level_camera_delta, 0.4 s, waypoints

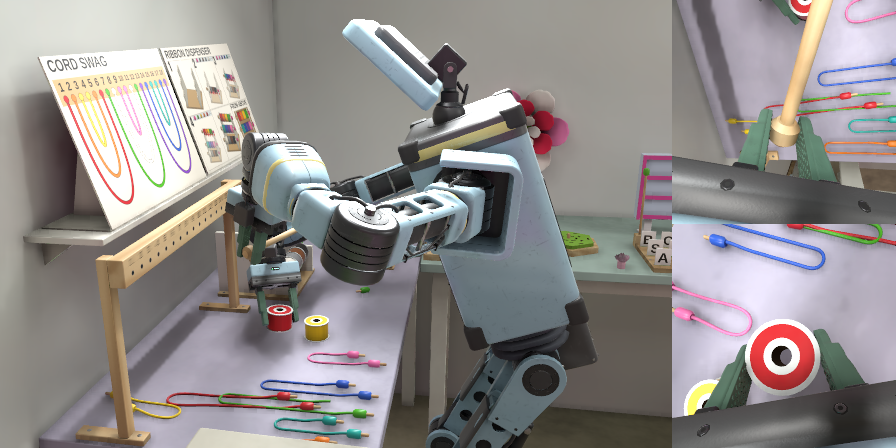R -133 605 1307, 16 82 -55, -94 -5 -34, 57. L -172 407 1170, -21 96 17, 80 27 -54, 24. Base. Camera 685, -1 29 96, 100 2 0

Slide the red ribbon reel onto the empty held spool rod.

R513467585481482551491 L500500500500500500476 B500500500
